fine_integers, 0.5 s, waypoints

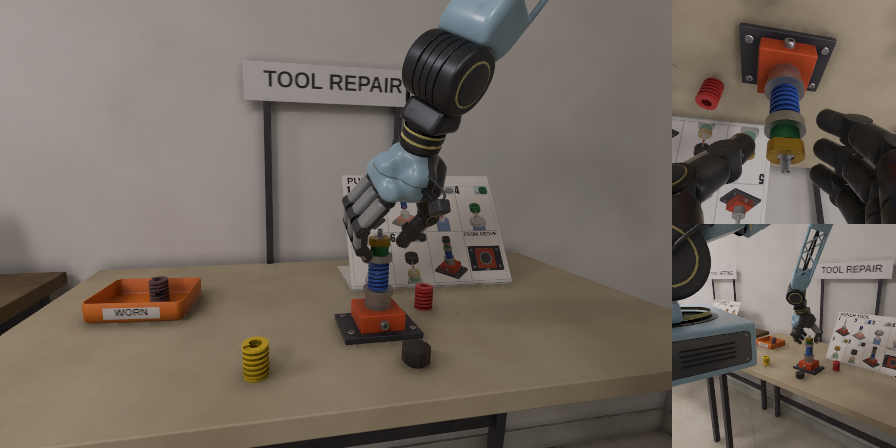R 682 354 994, 46 23 -86, -41 91 3, 56, tips 0 -40 176, 30 38 178, 0 39 178, -30 38 178. Camera 90 371 1124, 98 11 -18, 11 -99 1
68180,35394,99417,-5325,25581,1910,5560,0,-4004,17594,3034,3836,17793,0,3886,17793,-3034,3841,17819

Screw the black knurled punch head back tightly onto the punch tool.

62495,32284,97081,-6082,27007,1415,6219,0,-4400,17594,3034,4082,17793,0,4184,17793,-3034,4138,17819
